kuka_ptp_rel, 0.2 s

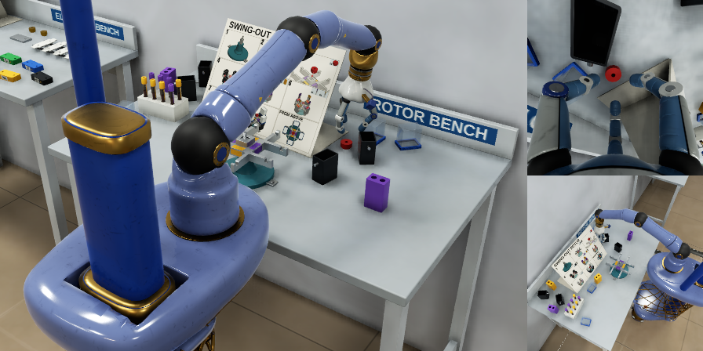R joints 2 63 0 50 8 67 -118, 686 7 75, -1 13 -99, -39 91 12, 49, tips 0 -33 146, 28 16 146, -28 16 147. Torso joints 594. Base. Camera -790 -745 943, 69 49 -53, 57 -82 -1

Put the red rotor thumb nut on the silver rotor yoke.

PTP_REL {A1 -0.08, A2 0.68, A3 0.03, A4 -0.64, A5 -0.03, A6 -0.04, A7 0.10}
GRIP(49.7)
